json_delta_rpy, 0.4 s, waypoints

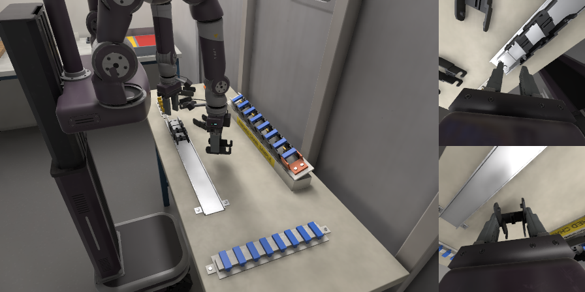R 335 -198 90, 0 -1 -100, 48 88 -1, 55. L 248 102 82, 0 -1 -100, -82 -57 0, 36. Base. Camera 50 -938 658, 30 75 -59, 93 -36 2

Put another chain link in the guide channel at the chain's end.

{"right": {"position": {"x": -45.4, "y": 77.1, "z": 1.3}, "rotation": {"roll": 0.6, "pitch": 0.1, "yaw": -33.0}, "grip": 0.48}, "left": {"position": {"x": -9.7, "y": 89.7, "z": -1.9}, "rotation": {"roll": 0.6, "pitch": 0.6, "yaw": 31.8}, "grip": 0.34}, "base": {"forward": 0.0, "left": -0.1, "turn_left": 0.0}}
